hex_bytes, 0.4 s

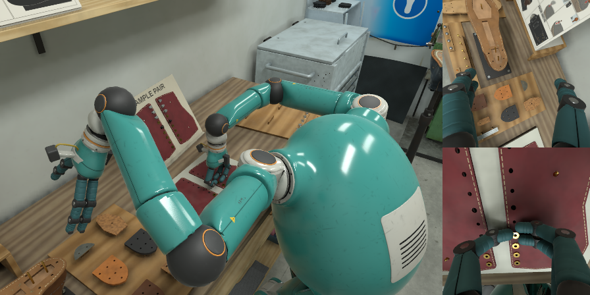R -14 768 861, 0 100 0, 56 0 83, 4, tips 0 -13 130, 12 7 129, -12 10 131. L -319 482 489, -54 82 -18, -55 -19 81, 126, tips 0 75 145, 12 -74 147, -12 -74 147. Base. Camera 1611, 0 58 81, 100 0 0

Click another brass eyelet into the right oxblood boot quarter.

800800800800800800E5A8007EB7FF80084180C800820800800800800800800800000800800800800800800800800800800800800
